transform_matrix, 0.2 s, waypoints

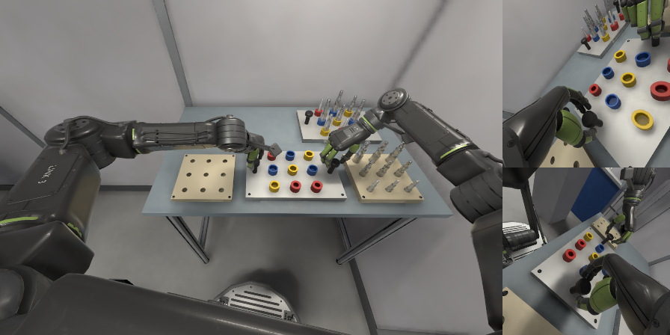R 553 -190 80, -1 1 -100, -35 94 1, 38, tips 15 20 124, 24 73 125, 6 73 125, -10 41 66, -21 39 59. L 506 77 81, 1 -1 -100, -97 23 -1, 37, tips 15 -21 124, 24 -73 125, 7 -73 125, -10 -40 66, -22 -39 59. Base. Camera 100 13 550, 62 12 -77, 18 -98 0
right matrix: -0.937 -0.348 -0.006 0.553 -0.348 0.937 0.006 -0.190 0.003 0.007 -1.000 0.080; gripper: 0.038; thumb: 0.015 0.020 0.124; index: 0.024 0.073 0.125; middle: 0.006 0.073 0.125; ring: -0.010 0.041 0.066; little: -0.021 0.039 0.059
left matrix: -0.226 -0.974 0.010 0.506 -0.974 0.226 -0.009 0.077 0.006 -0.012 -1.000 0.081; gripper: 0.037; thumb: 0.015 -0.021 0.124; index: 0.024 -0.073 0.125; middle: 0.007 -0.073 0.125; ring: -0.010 -0.040 0.066; little: -0.022 -0.039 0.059
base: 0.000 0.000 0.000

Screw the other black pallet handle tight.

right matrix: -0.938 -0.347 -0.006 0.553 -0.347 0.938 0.005 -0.190 0.004 0.007 -1.000 0.080; gripper: 0.028; thumb: 0.015 0.025 0.124; index: 0.024 0.068 0.125; middle: 0.006 0.069 0.125; ring: -0.010 0.041 0.065
left matrix: -0.227 -0.974 0.009 0.506 -0.974 0.227 -0.009 0.077 0.007 -0.011 -1.000 0.080; gripper: 0.029; thumb: 0.015 -0.025 0.124; index: 0.024 -0.069 0.125; middle: 0.007 -0.068 0.125
base: 0.000 0.000 0.001
